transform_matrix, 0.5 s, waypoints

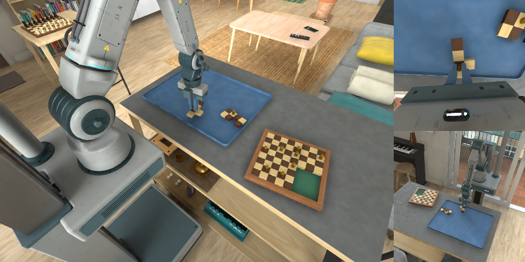R 445 -7 58, 0 0 -100, 14 -99 0, 10. Base. Camera -40 -448 637, 50 44 -74, 64 -77 -3
matrix: 0.990 0.140 -0.001 0.445 0.140 -0.990 -0.001 -0.007 -0.001 0.000 -1.000 0.058; gripper: 0.010
base: 0.000 0.000 0.000

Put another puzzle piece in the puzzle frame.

matrix: 0.990 0.140 -0.002 0.438 0.140 -0.990 0.000 -0.074 -0.002 0.000 -1.000 0.094; gripper: 0.000
